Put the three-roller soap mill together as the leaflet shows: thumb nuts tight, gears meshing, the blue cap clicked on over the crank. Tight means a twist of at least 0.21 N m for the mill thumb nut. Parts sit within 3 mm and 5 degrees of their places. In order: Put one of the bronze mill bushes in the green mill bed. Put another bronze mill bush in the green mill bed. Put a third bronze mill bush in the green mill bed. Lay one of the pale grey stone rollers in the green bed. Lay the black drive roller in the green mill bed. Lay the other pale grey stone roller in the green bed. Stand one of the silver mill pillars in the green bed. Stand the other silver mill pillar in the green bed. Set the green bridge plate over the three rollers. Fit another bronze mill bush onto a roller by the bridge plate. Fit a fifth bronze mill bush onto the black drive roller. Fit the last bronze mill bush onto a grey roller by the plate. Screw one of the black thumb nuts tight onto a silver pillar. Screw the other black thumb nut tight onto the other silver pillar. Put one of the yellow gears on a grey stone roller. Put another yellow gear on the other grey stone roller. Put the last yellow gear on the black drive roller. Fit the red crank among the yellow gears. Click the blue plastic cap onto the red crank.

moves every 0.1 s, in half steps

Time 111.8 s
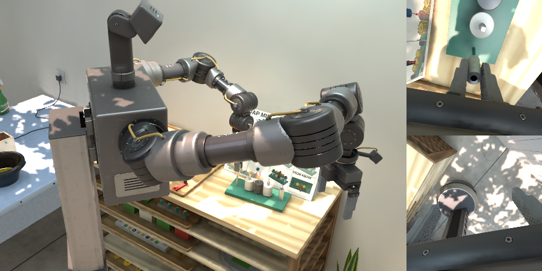C529 R587673463500600500529500404110e550597415 L539738603500600500452500412019e500642641

hold
L498502502
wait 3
L498500500
hold
L498500498
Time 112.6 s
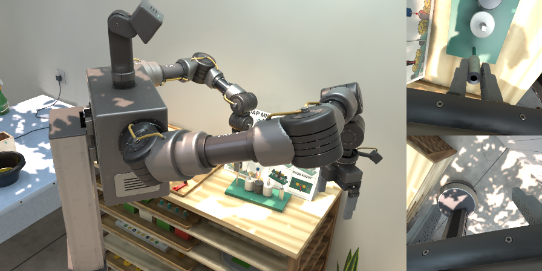C529 R587673463500600500529500404110e550597415 L539738604500600500452500412019e499642641

hold
L500500498
L500500500
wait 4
L500502500
hold
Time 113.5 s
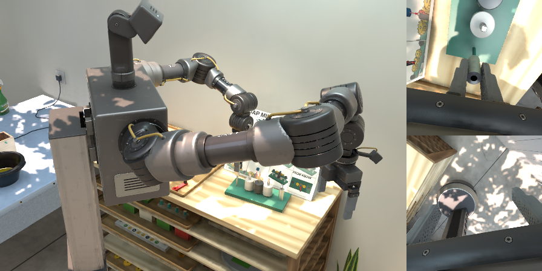C529 R587673463500600500529500404110e550597415 L539738604500600500452500412019e500642641

L500504502
L500504502
L500504502
hold
hold
L498500500
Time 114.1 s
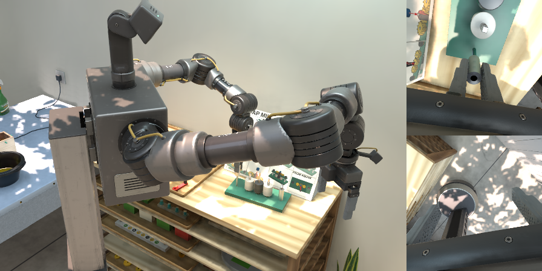C529 R587673463500600500529500404110e550597415 L539739604500600500452500412019e500643641

hold
hold
hold
L500514500
L500528500
L500544500
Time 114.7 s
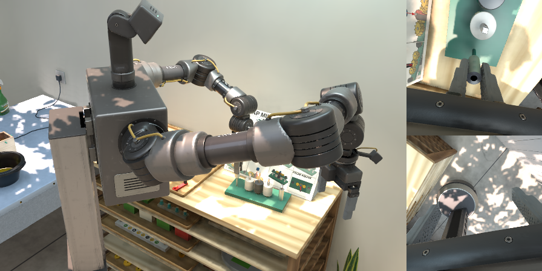C529 R587673463500600500529500404110e550597415 L539742604500600500452500412019e500645640

L500550500
L500548500
L500536500
L502522500
L500512500
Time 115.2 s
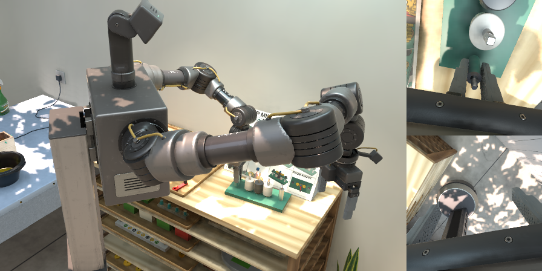C529 R587673463500600500529500404110e550597415 L539752604500600500452500412019e500652638

hold
L500502500
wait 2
L500500500500500500514
L500500500500500500512
hold
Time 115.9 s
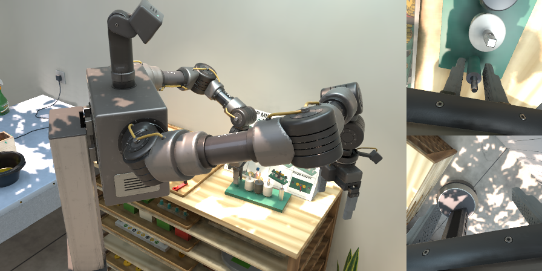C529 R587673463500600500529500404110e550597415 L539753604500600500452500412031e500652638

hold
L498492500
L498476500
L498454500
L496436502e495456516
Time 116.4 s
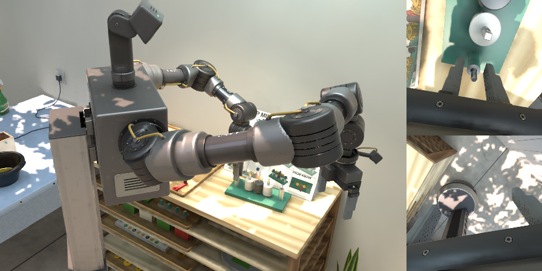C529 R587673463500600500529500404110e550597415 L539747604500600500452500412031e500649639

L475436515500500500508e480450531
L442452533
L413476549500502502515
L403490559
L402500561500500500509
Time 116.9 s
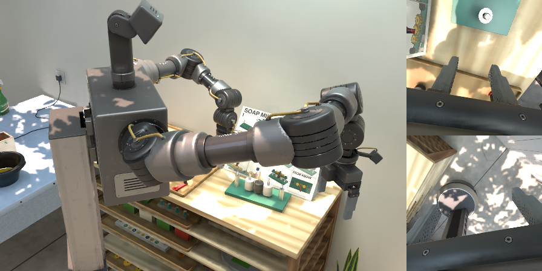C529 R587673463500600500529500404110e550597415 L521738614500600500451500413054e487641652

L407504559500500500500
L407506555500500500503
L403508555500502502500
L401510555e395496542
L401512559e392494536
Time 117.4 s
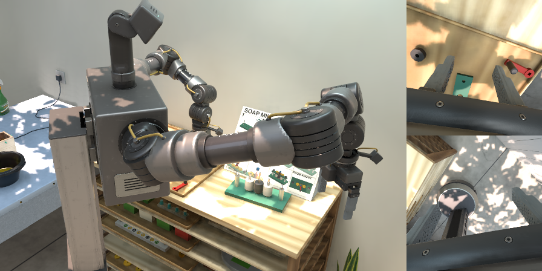C529 R587673463500600500529500404110e550597415 L497740629500600500451500413060e462641665

L405514559e388496530
L404518561500500500500e385498522
L407520557e387496514
L407522553
L407524553
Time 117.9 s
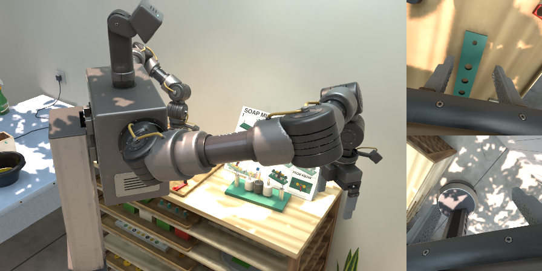C529 R587673463500600500529500404110e550597415 L473745644500600500451500413060e433640670

L413526553500502500500
L425530548
L444532535
L465530522
L487524511
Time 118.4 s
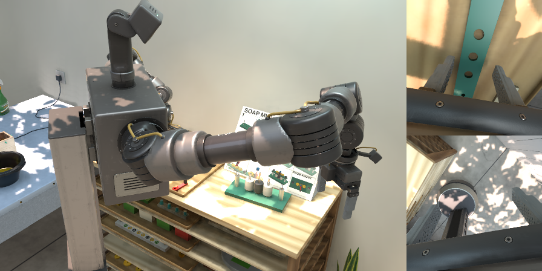C529 R587673463500600500529500404110e550597415 L458753653500600500450500414060e416639669

L498516502
hold
hold
hold
L502506500
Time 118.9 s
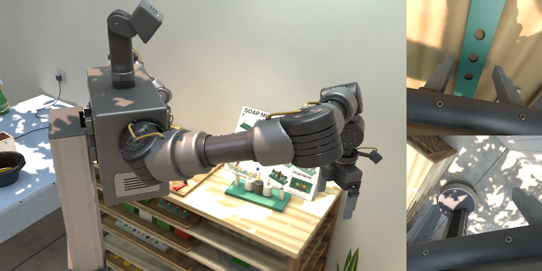C529 R587673463500600500529500404110e550597415 L458754653500600500450500414060e417640669

L504514500
L504524498
L504528498500502500500
L502526500
L502520500
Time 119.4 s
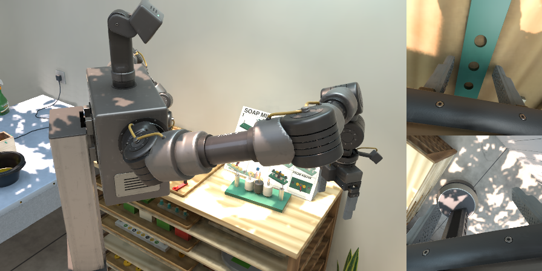C529 R587673463500600500529500404110e550597415 L459760653500600500449500414060e421643669

L500514500
L500510500
L500506502
hold
hold
L500500500500500500473
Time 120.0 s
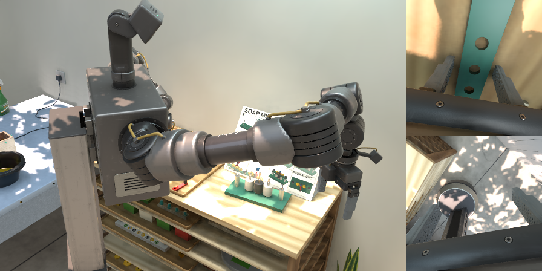C529 R587673463500600500529500404110e550597415 L459762653500600500449500414060e423644669

hold
hold
hold
hold
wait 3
L500488500
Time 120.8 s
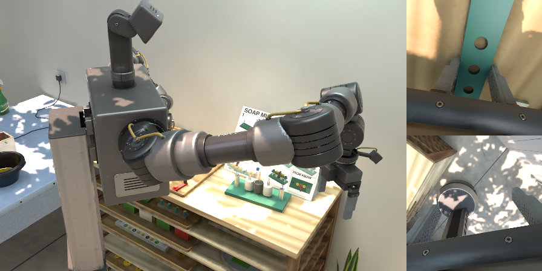C529 R587673463500600500529500404110e550597415 L459762653500600500449500414044e423644669

L504474496
L521460487
L542452474
L562448459
L579450448e570496504
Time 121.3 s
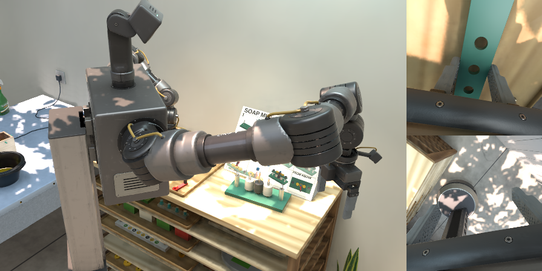C529 R587673463500600500529500404110e550597415 L466753649500600500449500414044e425642670

L589454445500498500500e590496501
L593458445e602494496
L593462443
L593466443
L593468443
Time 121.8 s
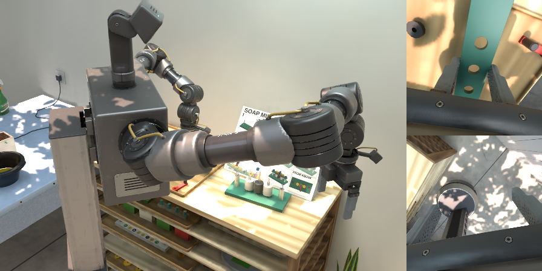C529 R587673463500600500529500404110e550597415 L489742634500600500450500413044e450641668

L595468441
L597468441
L595470443
L595474441500498500500e601488452
L595478441e597484447
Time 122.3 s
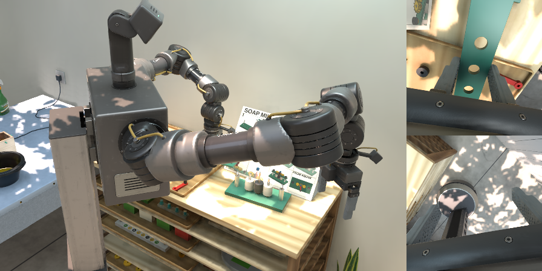C529 R587673463500600500529500404110e550597415 L514735620500600500450500413044e477639659

L597476441
L597476443
L597474445
L597478445
L595482445
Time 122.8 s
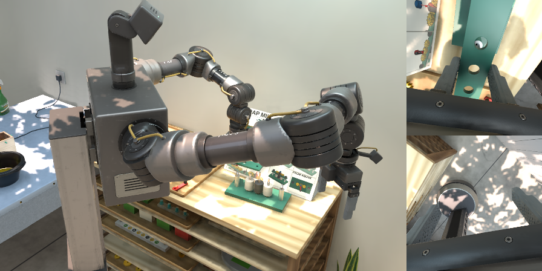C529 R587673463500600500529500404110e550597415 L539730605500600500451500413044e499636642

L593486445500498498500e573482420
Re500496498 L587492447e567476416
L581498452e557488421
L552518467e537512444
L527530483
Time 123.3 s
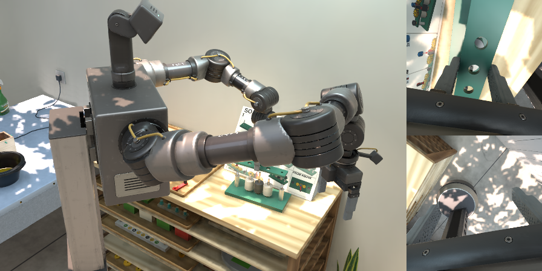C529 R587674463500600500529500404110e550597415 L560729593500600500452500413044e514634623

L508528496
L500516500
hold
hold
hold
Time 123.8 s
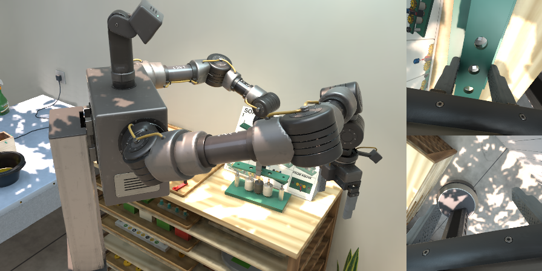C529 R587673463500600500529500404110e550597415 L561734592500600500452500413044e514637621

hold
L498500502
L498502502
L498506500
L500508498
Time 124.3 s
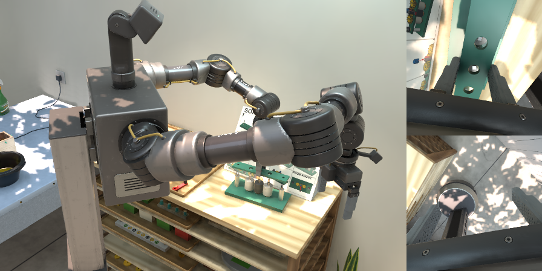C529 R587673463500600500529500404110e550597415 L561734592500600500452500413044e514637621

L500508500
L500508500
L500508502
L498508500
L498508500
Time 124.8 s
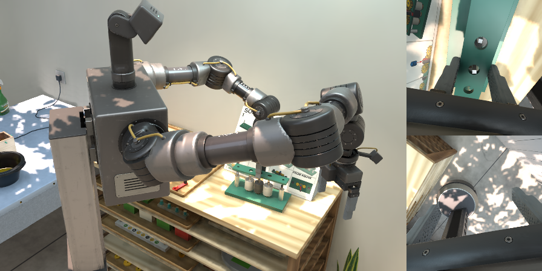C529 R587673463500600500529500404110e550597415 L561737592500600500452500413044e515639621

L498510500
L498510500
L498510500
L498508500
L498506500
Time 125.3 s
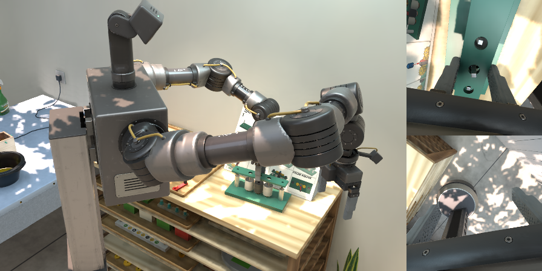C529 R587673463500600500529500404110e550597415 L560740592500600500452500413044e515641620

L500504500
L500502500
L500502500
hold
L500502500
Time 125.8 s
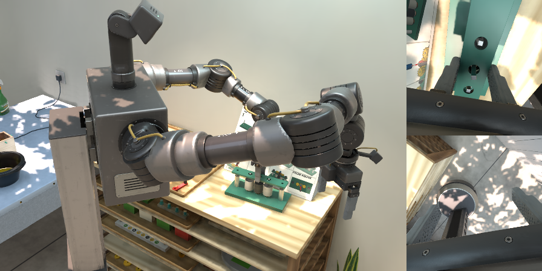C529 R587673463500600500529500404110e550597415 L560741592500600500452500413044e515642620

L500502500
L498504500
L498506500
L498506500
L500506500
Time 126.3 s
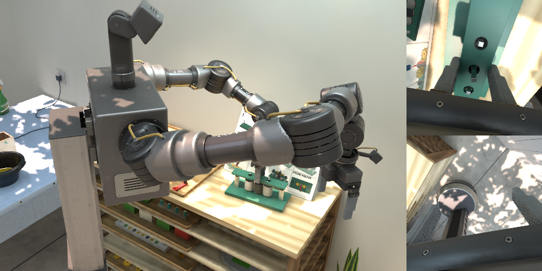C529 R587673463500600500529500404110e550597415 L560742592500600500452500412044e515643620

L500506500
L498506500
L500502500
L500500500
L498500500
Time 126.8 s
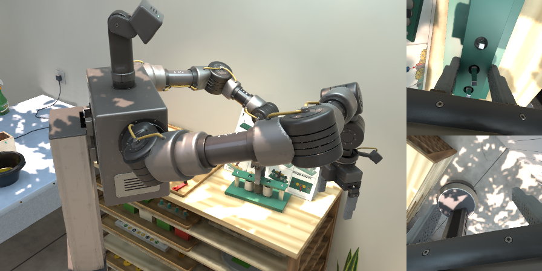C529 R587673463500600500529500404110e550597415 L560744592500600500452500413044e515644619

hold
hold
hold
L500498498
L502498498
hold
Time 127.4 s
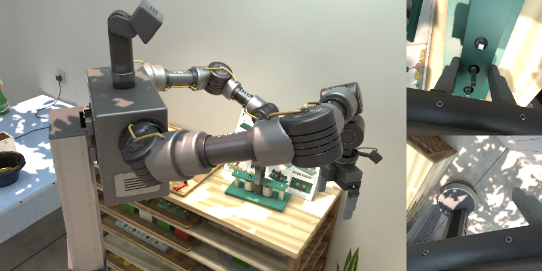C529 R587673463500600500529500404110e550597415 L561744592500600500452500412044e515644619

L500500502
hold
hold
L498500500
L498502498
L500504498
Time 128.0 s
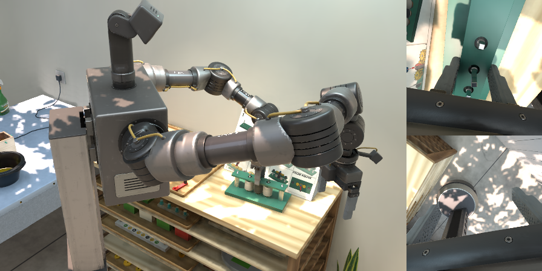C529 R587673463500600500529500404110e550597415 L560745592500600500452500413044e515645619

L500506500
L500508500
hold
L498504500
hold
hold
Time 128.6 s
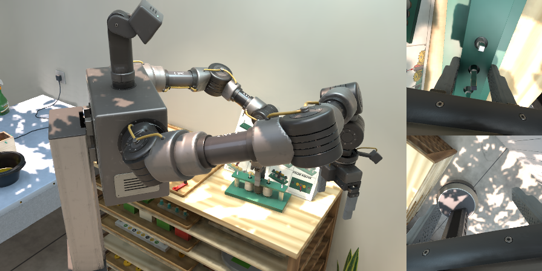C529 R587673463500600500529500404110e550597415 L560746592500600500452500412044e515646619

L500500500
hold
hold
hold
L500498500
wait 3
L500500500500500500514
L500500500500500500511
hold
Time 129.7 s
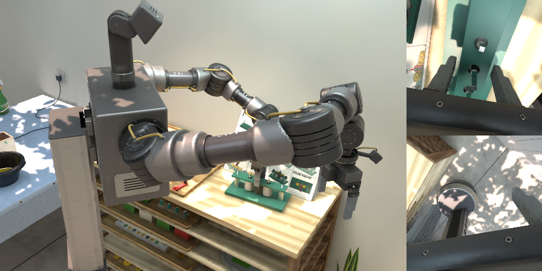C529 R587673463500600500529500404110e550597415 L561746592500600500452500413055e515646619

hold
L498496500
L498484500
L498466500
L498444500
L492430506500500500497
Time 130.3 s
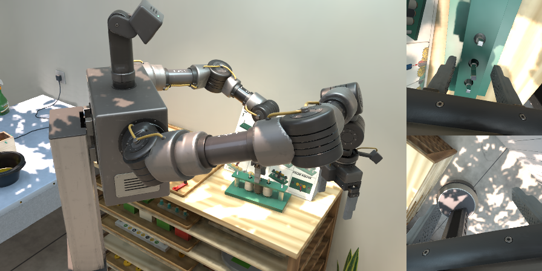C529 R587673463500600500529500404110e550597415 L560739592500600500452500413055e514642621

L465436522
L434454540500500502490
L411474553500500502494e441476583
L403488559500500502496e435484583
L401498559e430490578
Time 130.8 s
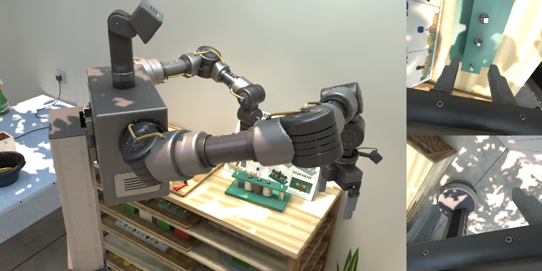C529 R587673463500600500529500404110e550597415 L544729602500600501452501413046e503634638

L405502559498500500492
L405506559
L398514560500500502500
L402508561
L402506561
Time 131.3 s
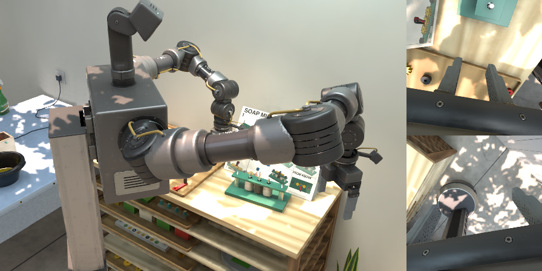C529 R587673463500600500529500404110e550596415 L519730617500600500452500413038e481634656

L401506559
L399506556
L399506556
L401508557
L403510557
